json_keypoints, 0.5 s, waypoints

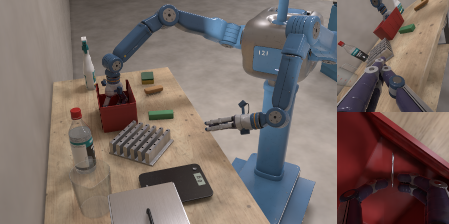R 560 -583 7, 4 -5 -100, -99 16 -4, 17, tips 0 -18 130, 12 16 130, -12 16 130. L 595 -74 90, 16 -92 -35, -74 13 -66, 0, tips 0 -22 143, 12 -24 158, -12 -23 158. Camera 1623 364 813, -73 -45 -51, -51 86 -3
{"right": {"points": [555.8, -577.2, 127.3, 578.5, -585.8, 8.3, 542.0, -579.8, 6.7], "thumb": [0.0, -17.8, 129.6], "index": [11.5, 16.4, 130.1], "middle": [-11.5, 16.4, 130.1]}, "left": {"points": [576.0, 37.3, 132.0, 587.4, -72.3, 83.4, 602.2, -74.8, 96.7], "thumb": [0.0, -21.9, 143.1], "index": [11.5, -23.8, 157.7], "middle": [-11.5, -22.5, 157.6]}}

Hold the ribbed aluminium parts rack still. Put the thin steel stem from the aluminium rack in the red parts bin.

{"right": {"points": [555.5, -577.6, 123.5, 578.4, -586.2, 4.5, 541.5, -580.1, 2.9], "thumb": [0.0, -17.7, 129.7], "index": [11.5, 16.7, 130.2], "middle": [-11.5, 16.7, 130.2]}, "left": {"points": [576.0, 37.1, 131.7, 587.4, -72.4, 83.1, 602.2, -74.9, 96.3], "thumb": [0.0, -36.7, 132.7], "index": [11.5, -13.8, 156.2], "middle": [-11.5, -9.4, 155.6]}}
